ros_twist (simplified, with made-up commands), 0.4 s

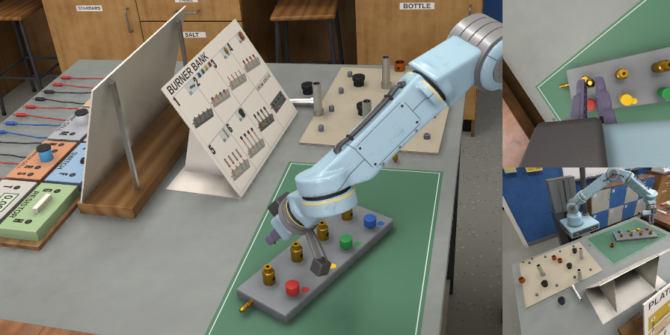R 590 406 126, 59 -29 -76, -45 -89 -1, 12. Base. Camera 262 1320 860, 31 -80 -52, -95 -30 -11

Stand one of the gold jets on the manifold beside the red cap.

twist: {linear: {x: 0.029, y: 0.037, z: -0.064}, angular: {x: -0.10, y: -0.09, z: 0.05}}
gripper: {position: 0.006}
cmd_vel: {linear: {x: 0.000, y: 0.000}, angular: {z: 0.000}}
